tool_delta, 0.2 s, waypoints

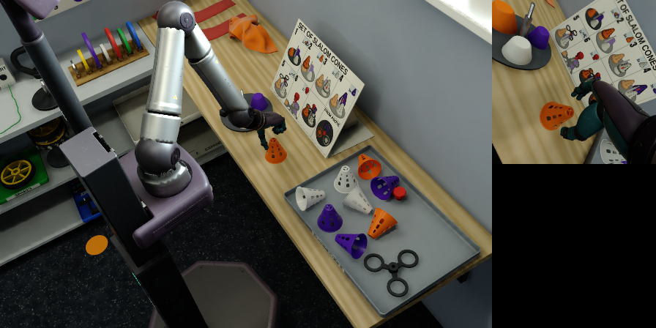R -120 1344 1238, 12 99 -8, 55 1 84, 70, tips 15 5 124, 24 89 125, 6 89 125, -10 40 66, -22 39 60. Base. Camera 1434, -12 76 64, 99 16 0

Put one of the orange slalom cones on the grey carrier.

R503499530500497502499t500500500i500500500m500500500r500500500l500500500 B500499500
